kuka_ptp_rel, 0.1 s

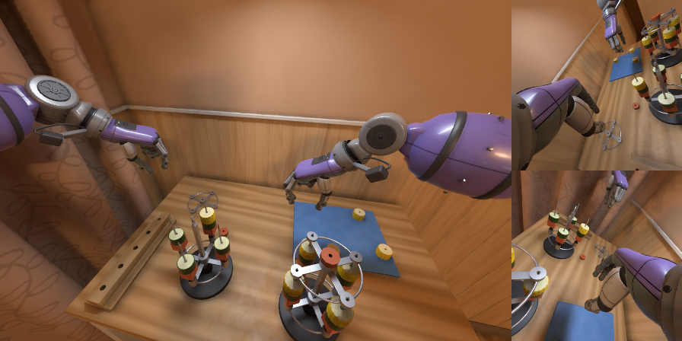R joints 101 55 -87 107 99 -56 -16, 454 -124 205, 0 0 -100, 42 91 0, 50, tips 15 14 125, 24 79 126, 7 79 125, -10 40 66. L joints -55 120 64 81 139 -56 -64, 524 261 262, 13 -10 -99, -36 92 -14, 10, tips 15 -29 124, 15 -65 125, 7 -43 74, -10 -40 66. Torso joints 519. Base. Camera 115 0 533, 82 0 -57, 0 -100 0

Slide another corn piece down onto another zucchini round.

R: PTP_REL {A1 -1.74, A2 2.17, A3 0.37, A4 -0.37, A5 1.56, A6 0.02, A7 -4.79}
L: PTP_REL {A1 0.03, A2 -0.02, A3 -0.01, A4 0.06, A5 -0.03, A6 0.02, A7 0.04}
